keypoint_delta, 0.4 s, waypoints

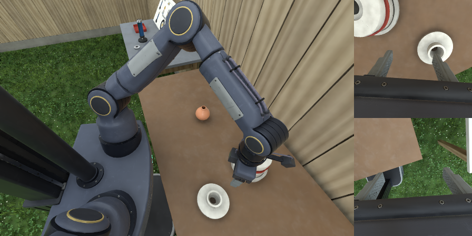R 128 426 -207, 0 100 0, 8 0 -100, 110. L 189 524 182, 0 100 0, -38 0 -92, 75. Base. Camera 681, -1 79 62, 100 2 0

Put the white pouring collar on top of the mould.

R500500500500501500500501500 L455534455501500496498499507 B501500500
